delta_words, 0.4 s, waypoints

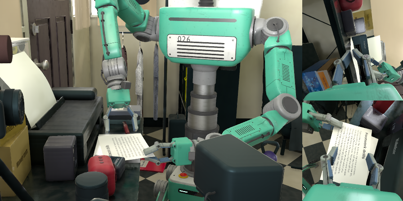R -90 379 1053, 14 78 -61, -97 0 -24, 76. L -8 428 967, -97 0 -24, 0 -100 0, 3. Base. Camera 448, 0 26 97, 100 -1 0

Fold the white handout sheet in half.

R right 0 tipaway 0 L left 1 close 1 B500500500
